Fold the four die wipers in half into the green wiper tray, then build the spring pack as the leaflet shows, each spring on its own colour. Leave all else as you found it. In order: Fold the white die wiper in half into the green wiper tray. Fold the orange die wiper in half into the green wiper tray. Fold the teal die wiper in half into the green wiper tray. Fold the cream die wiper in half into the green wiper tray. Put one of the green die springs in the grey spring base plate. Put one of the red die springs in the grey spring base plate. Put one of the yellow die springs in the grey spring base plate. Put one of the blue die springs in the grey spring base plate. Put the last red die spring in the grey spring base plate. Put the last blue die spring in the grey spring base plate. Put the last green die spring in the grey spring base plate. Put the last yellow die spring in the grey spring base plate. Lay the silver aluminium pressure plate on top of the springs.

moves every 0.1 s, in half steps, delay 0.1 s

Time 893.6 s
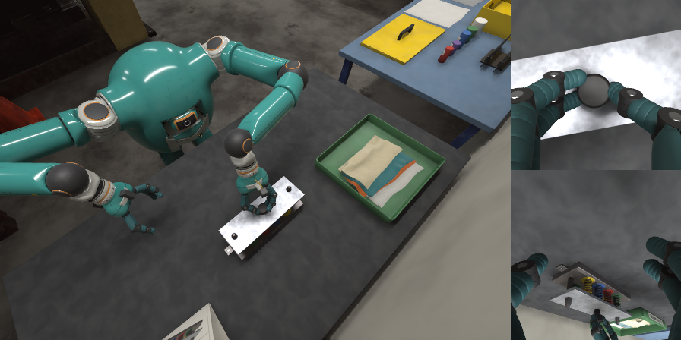C559 R418660313538593503491500600091t500445646i512554647m488554647e322607319 L498668318522591464412502452021t500519645i512482646m488480646e524619402

Lt500499500i500501500m500501500
Lt500501500i500499500m500499500
R500500500 Lt500502500i500498500m500498500
Lt500502499i500498499m500498499
Lt500507500i500492500m500493500
Lt500517500i500482500m500484500
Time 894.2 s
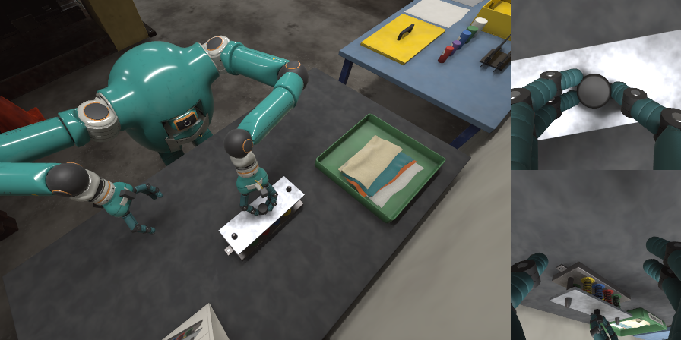C559 R418660313538593503491500600091t500445646i512554647m488554647e322607319 L498669317522591464412502452029t500523645i512478646m488476646e524620402

Li500485500m500487500
Lt500509500i500491500m500492500
hold
L500492500
